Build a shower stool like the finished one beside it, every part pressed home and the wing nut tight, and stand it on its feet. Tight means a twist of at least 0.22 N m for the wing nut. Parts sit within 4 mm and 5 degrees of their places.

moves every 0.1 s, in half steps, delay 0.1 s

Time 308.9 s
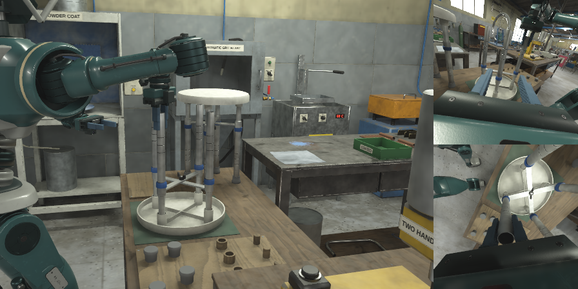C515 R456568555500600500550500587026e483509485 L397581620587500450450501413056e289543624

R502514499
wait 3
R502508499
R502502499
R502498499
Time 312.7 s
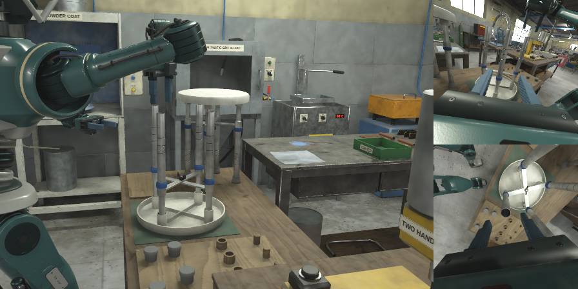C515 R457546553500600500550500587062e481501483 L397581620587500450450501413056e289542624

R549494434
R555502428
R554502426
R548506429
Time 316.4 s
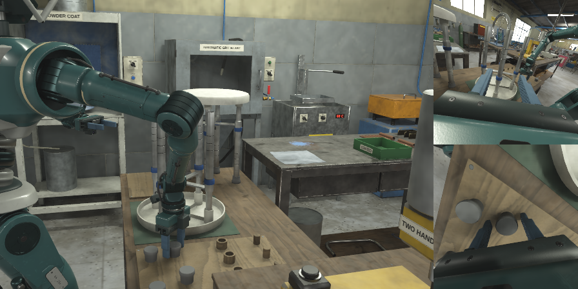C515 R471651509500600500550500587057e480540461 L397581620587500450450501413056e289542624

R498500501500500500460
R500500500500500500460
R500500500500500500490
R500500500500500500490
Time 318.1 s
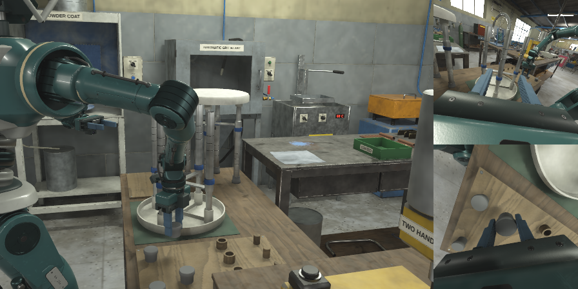C515 R471633510500600500550500587040e477532450 L397581620587500450450501413056e289542624

R509408504
R514410504
R517412507
R520412508
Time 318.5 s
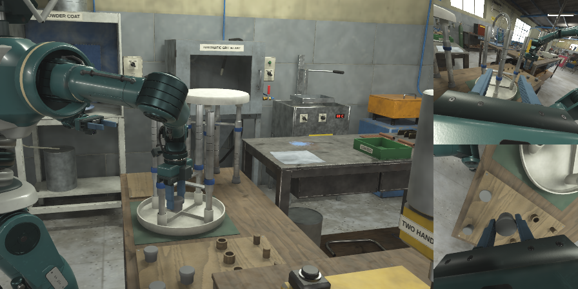C515 R473613511500600500550500587040e472528442 L397581620587500450450501413056e289542624

R520408508
R517406507e492502489
R515406508
R514408509
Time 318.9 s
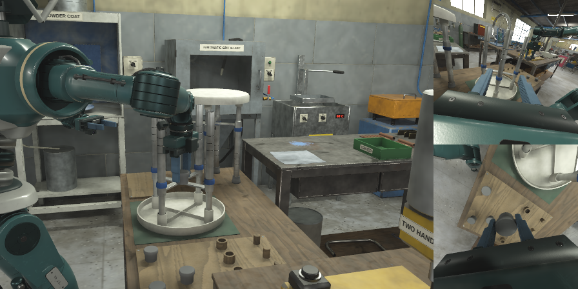C515 R476593512500600500550500587040e470526438 L397581620587500450450501413056e289543624

R514408509
R512412510
R514416513
R512420519
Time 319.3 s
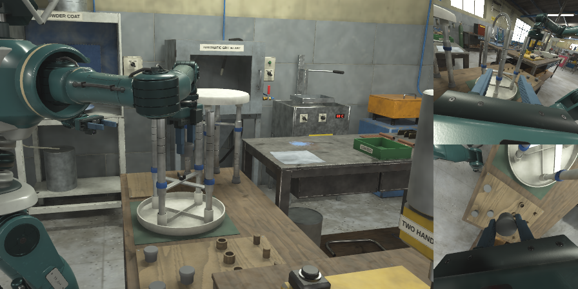C515 R479573514500600500550500587040e471526439 L397581620587500450450501413056e289543624

R511428526e521482536
R512434532
R513442541e523474547
R511450546
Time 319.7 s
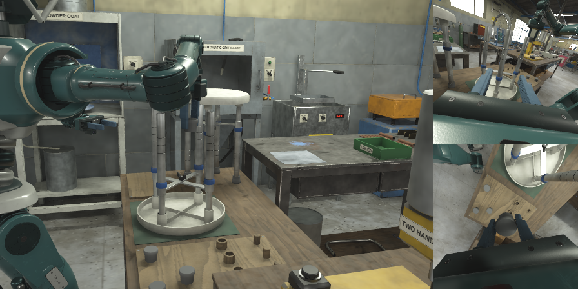C515 R482557519500600500549500587040e475523447 L397581620587500450450501413056e289542624

R508456554
R507464560
R505470570
R503478578e516472573
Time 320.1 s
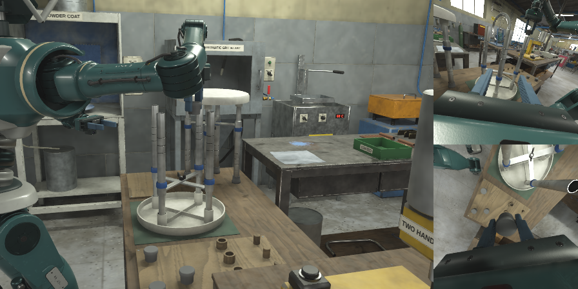C515 R484547530500600500550500587040e480517459 L397581620587500450450501413056e289542624

R502488585
R502492589
R501498592
R501500592
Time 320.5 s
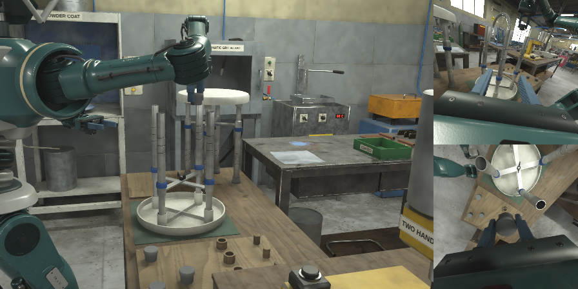C515 R484544548500600499550501587040e483512477 L397581620587500450450501413056e289543624

R502502594
R500500595
R500500595
R501500592
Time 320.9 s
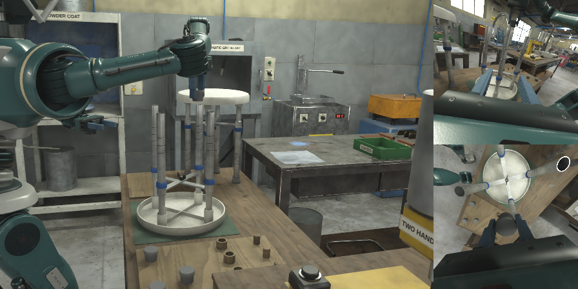C515 R484544568500600499550501587040e482509496 L397581620587500450450501413056e289543624

R501498592
R502496594
R504498597
R502502594
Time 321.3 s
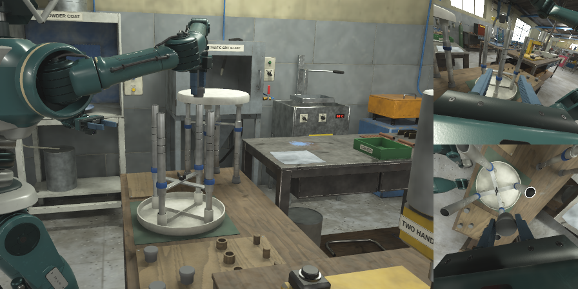C515 R484543588499600499550501587040e475508516 L397581620587500450450501413056e289543624

R501508574
R501514549
R502522526
R501526511
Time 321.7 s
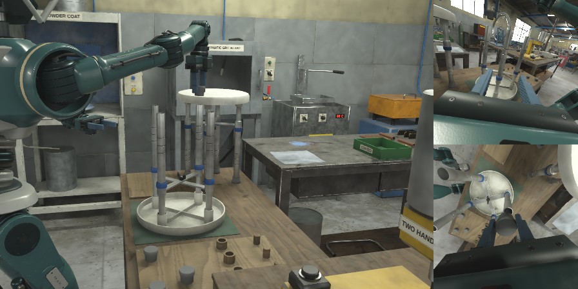C515 R484545604500600499550501587040e463507534 L397581620587500450450501413056e289543624

R501518502
hold
hold
hold
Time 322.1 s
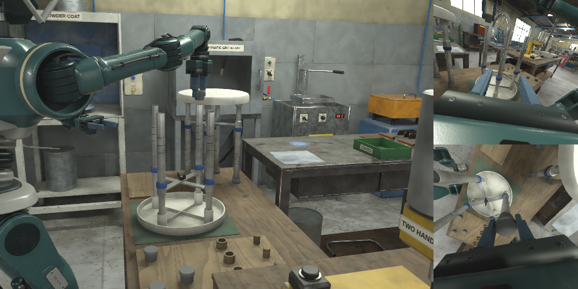C515 R484549606500600500550500587040e463509535 L397581620587500450450501413056e289543624

hold
R502504499
R501510497
R501516497
R502516499
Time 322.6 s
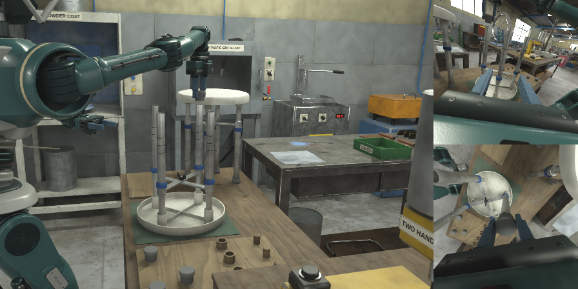C515 R484550605500600500550500587040e464510534 L397581620587500450450501413056e289543624

R500514500
R500512500
R500508500
R502506499
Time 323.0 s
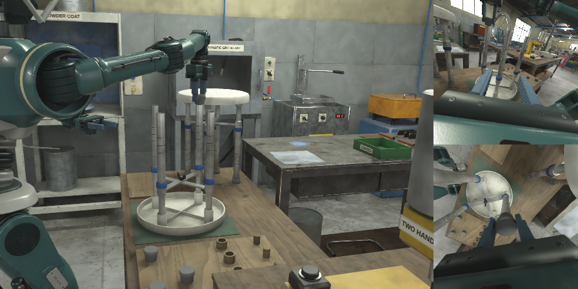C515 R484553605500600500550500587040e465511534 L397581620587500450450501413056e289543624

R500506500
R500508500
R500508500
R501506502
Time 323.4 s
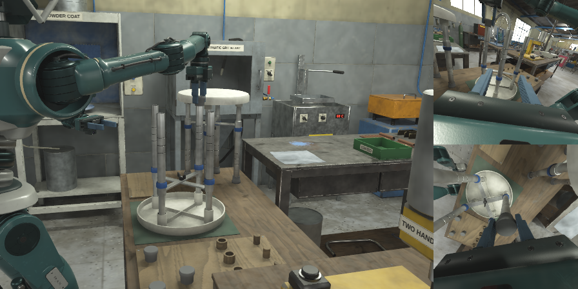C515 R484554605500600500550500587040e465512534 L397581620587500450450501413056e289543624

hold
hold
hold
R500504500
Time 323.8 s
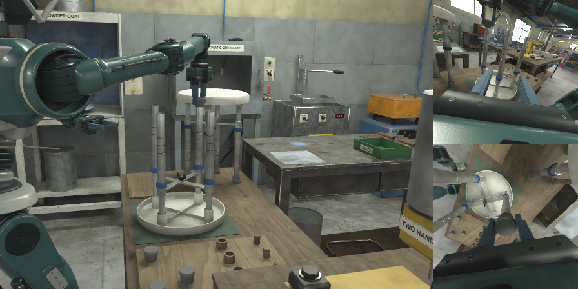C515 R484555605500600500550500587040e465512534 L397581620587500450450501413056e289543624

R500506500
R502508499
R500508500
R500508500
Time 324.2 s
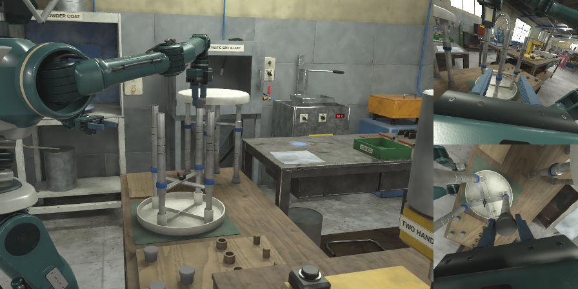C515 R484556605500600500550500587040e466513533 L397581620587500450450501413056e289543624

R500510500
R502510499
R502508499
R500510500
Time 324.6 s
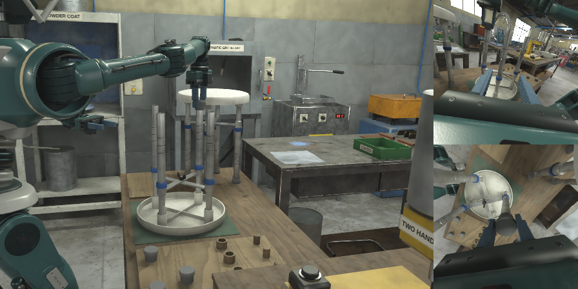C515 R484558605500600500550500587040e466514533 L397581620587500450450501413056e289543624

R500512500
R502516499
R503516501
R503518501
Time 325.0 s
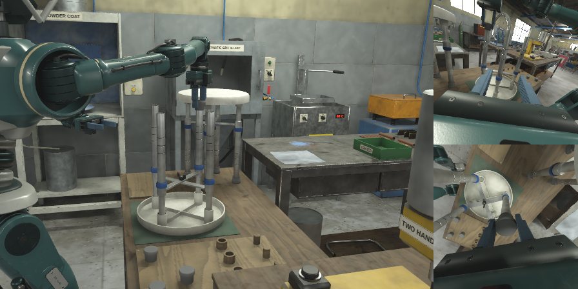C515 R484558605500600500550500587040e466514533 L397581619587500450450501413056e289543624

hold
hold
R503512501
R503506501
R502500499
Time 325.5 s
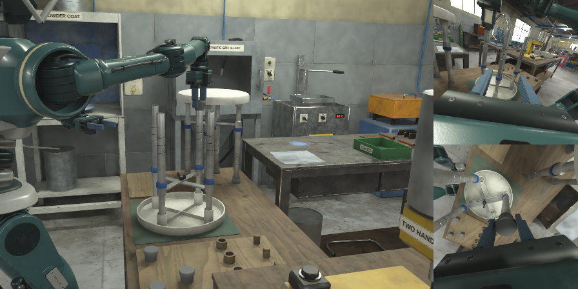C515 R484558605500600500550500587040e466514533 L397581620587500450450501413056e289543624

R500496500
R500492500
R500490500
hold
hold
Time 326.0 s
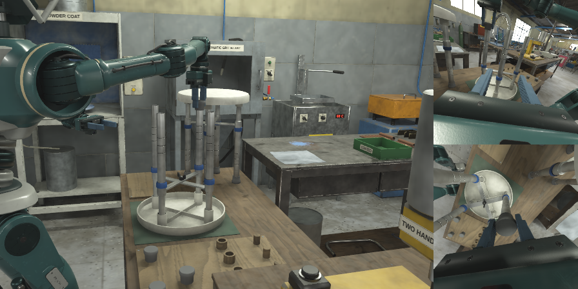C515 R484558605500600500550500587040e466514533 L397581620587500450450501413056e289543624

hold
R500494500
R500498500
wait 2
R502500499500500500522
hold
R500500500
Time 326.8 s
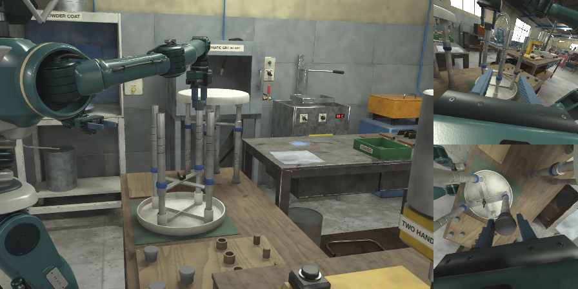C515 R485558605500600500550500587051e466514533 L397581620587500450450501413056e289543624

hold
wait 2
R500500500
R500488500
R500472500
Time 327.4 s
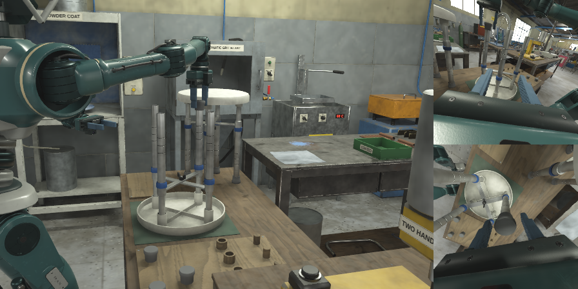C515 R484558605500600500550500587062e466514533 L397581620587500450450501413056e289543624

R500456500
R500446496
R500450475
R499460451
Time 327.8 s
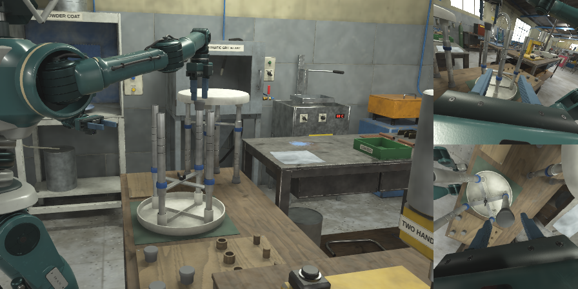C515 R484549605500600500550500587062e464510534 L397581620587500450450501413056e289543624

R501480425e553486417
R501494411
R499504403
R498504402
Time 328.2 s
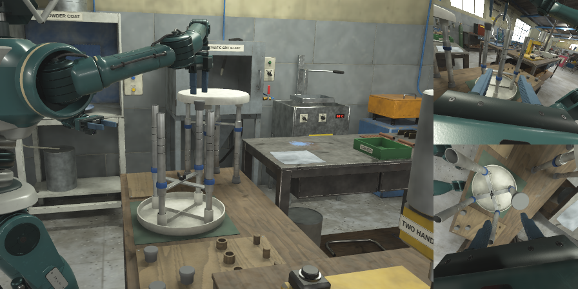C515 R485544591500600500550500587062e474507518 L397581620587500450450501413056e289543624

R497504404
R497504404
R498502402
R500502402
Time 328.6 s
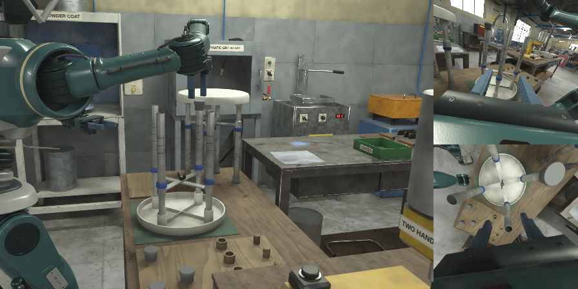C515 R484545570501600501550499587062e482509497 L397581620587500450450501413056e289543624

R500504402
R499504403
R498504406
R497506413
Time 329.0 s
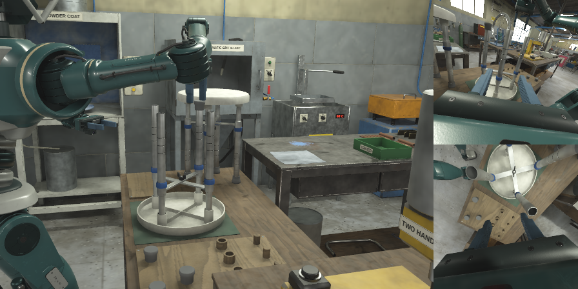C515 R484545549500600501550499587062e483513477 L397581620587500450450501413056e289543624

R495514419
R494520424
R490528430
R488536434
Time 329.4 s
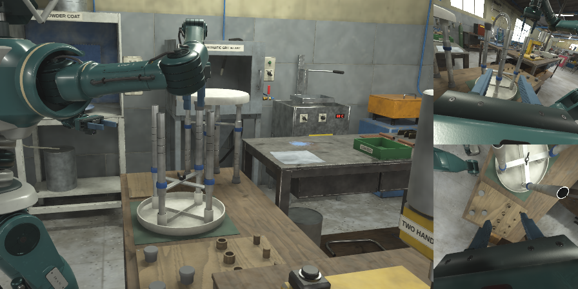C515 R483548532500600500550499587062e481518460 L397581620587500450450501413056e289543624

R484544440
R482550449
R478558458
R474564464
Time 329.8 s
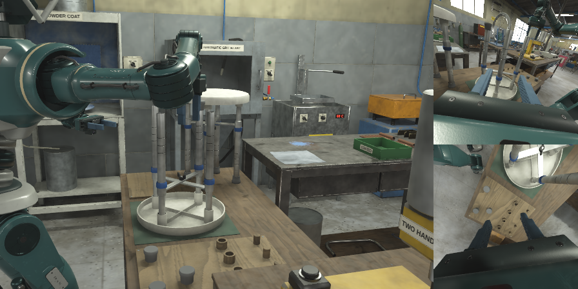C515 R480557519500600500550500587062e475523446 L397581620587500450450501413056e289543624

R472570469
R472576477
R469582480
R466586482
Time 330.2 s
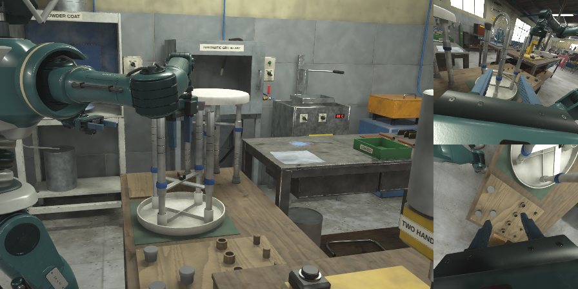C515 R475572512500600500550500587062e469526437 L397581620587500450450501413056e289543624

R465588485e486508482
R467586486
R469584485
R469584485
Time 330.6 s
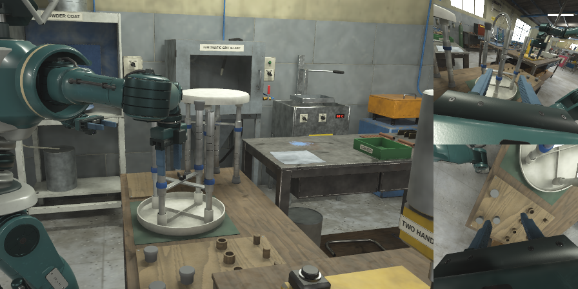C515 R467591508500600500550500587062e467527434 L397581620587500450450501413056e289543624

R468586483
R471586484
R475586486
R476586488
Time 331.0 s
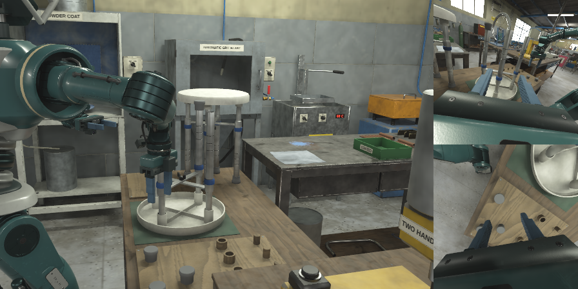C515 R461610505500600500550500587062e468527435 L397581620587500450450501413056e289543624

R476588490
R480590492e532520548
R486594494
R494592497
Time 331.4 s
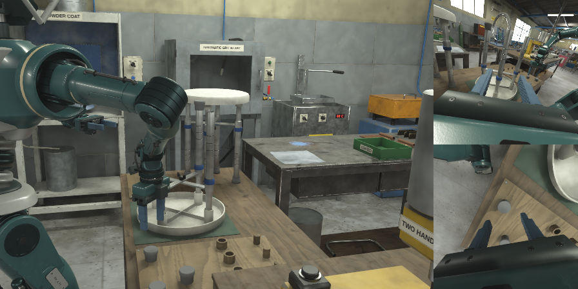C515 R456629503500600500550500587062e473531443 L397581620587500450450501413056e289543624

R496582497
R498566501
R498548501
R498534501
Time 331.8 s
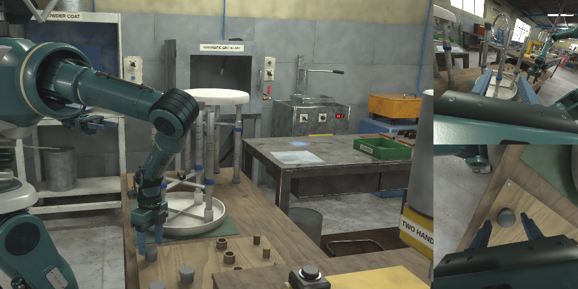C515 R455647502500600500550500587062e478539454 L397581620587500450450501413056e289542624

R500516500
R500504500
hold
hold
R501500502500500500460
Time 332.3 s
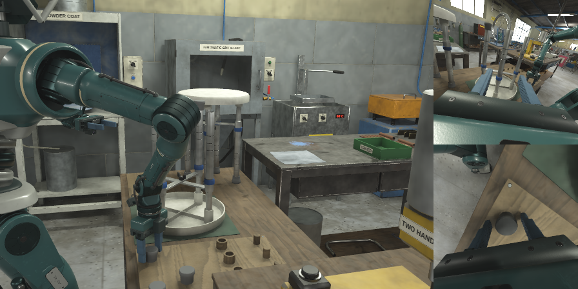C515 R455651502500600500550500587062e478541457 L397581620587500450450501413056e289542624

R501500502500500500460
R501500502500500500460
R500500500500500500460
R500500500500500500490
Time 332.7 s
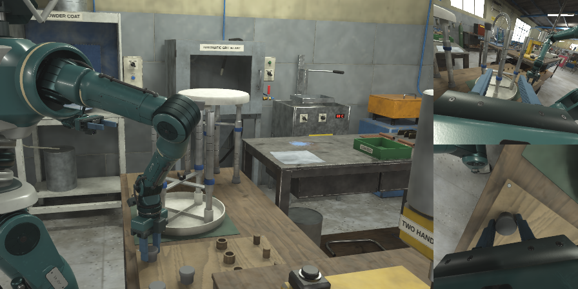C515 R455651502500600500550500587041e478541457 L397581620587500450450501413056e289542624

R500500500500500500490
R500500500500500500490
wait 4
R500486500
R500472500
R502454499
